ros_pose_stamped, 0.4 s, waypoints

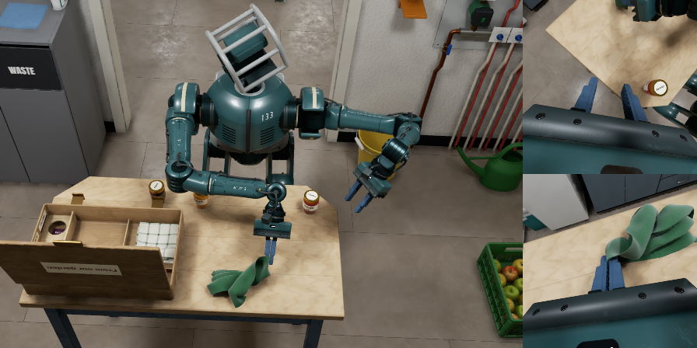R 566 79 61, 74 -7 -67, -9 -100 1, 2. L 437 328 190, 27 -46 -85, -87 -50 0, 40. Base. Camera 1552 27 1586, -66 1 -75, -2 100 3
right_pose: {position: {x: 0.5661, y: 0.0795, z: 0.0605}, orientation: {x: 0.913, y: -0.039, z: 0.406, w: 0.021}}
right_gripper: {position: 0.0018}
left_pose: {position: {x: 0.4370, y: 0.3277, z: 0.1900}, orientation: {x: 0.832, y: -0.480, z: 0.240, w: 0.139}}
left_gripper: {position: 0.0399}
base: {forward: 0.0000, left: 0.0000, turn_left: 0.000}

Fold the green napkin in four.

right_pose: {position: {x: 0.5597, y: 0.0646, z: 0.0996}, orientation: {x: 0.926, y: 0.072, z: 0.370, w: 0.013}}
right_gripper: {position: 0.0000}
left_pose: {position: {x: 0.4369, y: 0.3275, z: 0.1904}, orientation: {x: 0.832, y: -0.480, z: 0.240, w: 0.139}}
base: {forward: 0.0000, left: -0.0002, turn_left: 0.000}
